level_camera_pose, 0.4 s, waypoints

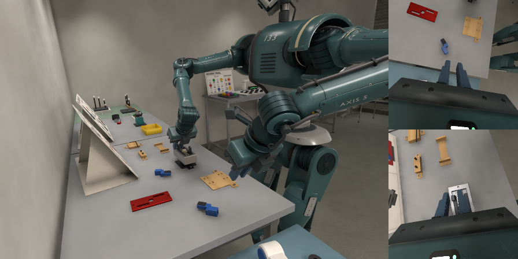R -93 342 926, -28 76 59, 90 0 44, 20. L 89 266 499, -25 82 52, 90 -1 44, 16. Base. Camera 421, -2 28 96, 100 7 0
R477586481472576559590500544020 L522566375475582552590499544016 B500500500

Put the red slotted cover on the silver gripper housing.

R477583481472576558590500544020 L521567375474582551591503540056
